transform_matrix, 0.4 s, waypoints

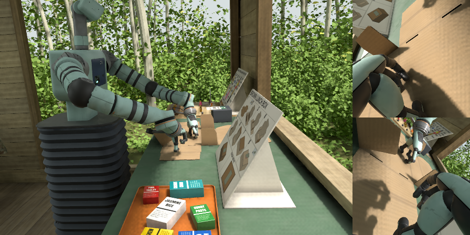R 478 -270 42, 9 21 -97, 40 88 23, 25, tips 14 13 90, 13 66 91, 5 36 62. L 521 -17 -1, 0 1 -100, -42 91 1, 23, tips 12 -14 90, 14 -63 90, 5 -36 61. Base. Camera 556 -1359 434, -8 97 -24, 100 7 -6
right matrix: -0.910 0.405 0.089 0.478 0.414 0.884 0.215 -0.270 0.008 0.232 -0.973 0.042; gripper: 0.025; thumb: 0.014 0.013 0.090; index: 0.013 0.066 0.091; middle: 0.005 0.036 0.062
left matrix: -0.909 -0.417 -0.003 0.521 -0.417 0.909 0.007 -0.017 -0.001 0.008 -1.000 -0.001; gripper: 0.023; thumb: 0.012 -0.014 0.090; index: 0.014 -0.063 0.090; middle: 0.005 -0.036 0.061
base: 0.000 0.000 0.000

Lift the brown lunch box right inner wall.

right matrix: -0.908 0.410 0.089 0.481 0.419 0.882 0.213 -0.288 0.009 0.231 -0.973 0.026; thumb: 0.013 0.013 0.090; middle: 0.005 0.036 0.063
left matrix: -0.910 -0.415 -0.005 0.520 -0.415 0.910 0.008 -0.015 0.001 0.010 -1.000 -0.011; gripper: 0.026; thumb: 0.013 -0.013 0.090; index: 0.013 -0.065 0.091; middle: 0.005 -0.036 0.060
